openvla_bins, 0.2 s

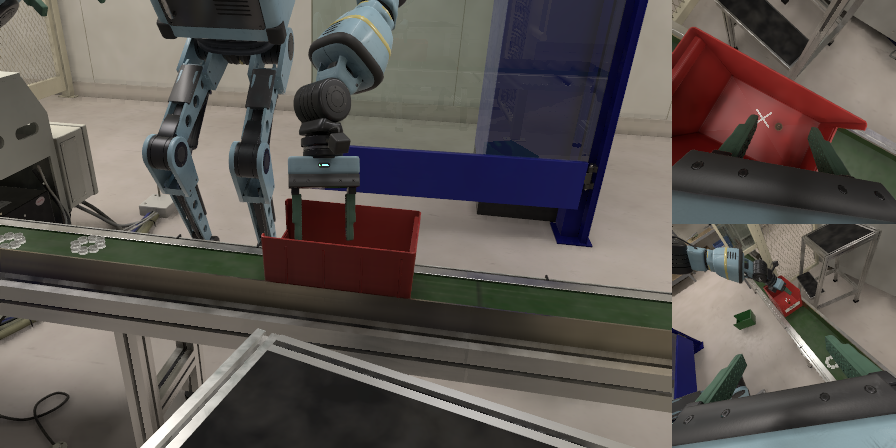R -476 -402 985, 70 71 -6, -54 47 -70, 110. L -19 15 873, 1 100 0, -100 1 -8, 70. Camera 912, 2 -90 -44

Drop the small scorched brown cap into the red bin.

128 128 128 128 128 128 255 129 99 122 124 130 128 163
